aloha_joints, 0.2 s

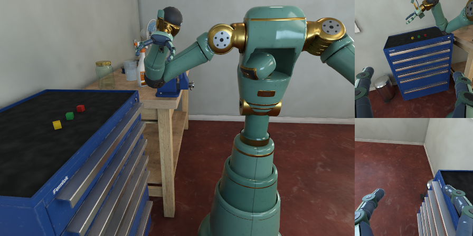R joints 3 57 42 141 55 -89 109, 343 -342 424, 89 -12 -44, -6 -98 16, 65, tips 0 -38 97, 0 37 97. L joints 45 31 -3 98 -61 95 -147, 377 120 419, -13 -98 -16, -96 16 -23, 83, tips 0 50 96, 0 -49 97. Torso joints 430. Camera 859 -224 496, -91 -12 -41, -12 99 -2
[0.782, 0.534, -0.049, 1.713, -1.060, 1.663, -2.560, 1.00, 0.000, 0.050, 0.096, 0.000, -0.049, 0.097, 0.059, 0.999, 0.725, 2.464, 0.959, -1.553, 1.898, 0.78, 0.000, -0.038, 0.097, 0.000, 0.037, 0.097, 0.430]

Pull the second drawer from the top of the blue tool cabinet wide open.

[0.782, 0.534, -0.049, 1.713, -1.060, 1.663, -2.560, 1.00, 0.000, 0.050, 0.096, 0.000, -0.049, 0.097, 0.002, 1.018, 0.581, 2.419, 0.792, -1.509, 1.877, 0.65, 0.000, -0.031, 0.097, 0.000, 0.033, 0.097, 0.430]
